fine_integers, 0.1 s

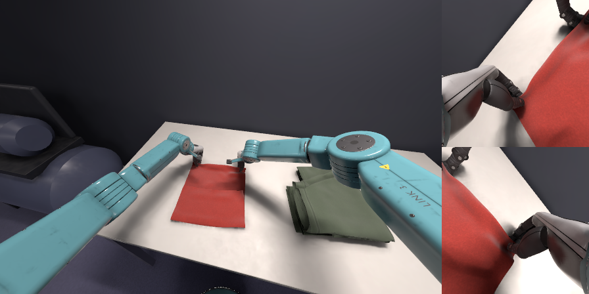R 616 -99 818, -9 0 -100, 100 1 -9, 2, tips 17 41 122, 21 57 125, 4 57 125. L 654 117 818, -8 3 -100, -93 35 9, 1, tips 14 -35 125, 20 -51 126, 4 -52 126. Base. Head 0 42. Camera 146 0 1387, 74 0 -67, 0 -100 0
61605,-9863,81767,-21682,-21836,897,174,1670,4065,12241,2091,5748,12475,433,5729,12508,65372,11691,81832,17650,-25351,-1096,107,1441,-3543,12508,2031,-5098,12580,366,-5202,12646,0,0,0,11,7344

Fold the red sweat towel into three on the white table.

61595,-9881,82852,-21709,-21850,872,0,1665,5309,11729,2006,4671,12037,462,5227,12261,65390,11793,82901,17665,-25356,-1095,0,1689,-5974,11557,1935,-3351,11831,462,-4239,12114,-6,1,0,5,7342
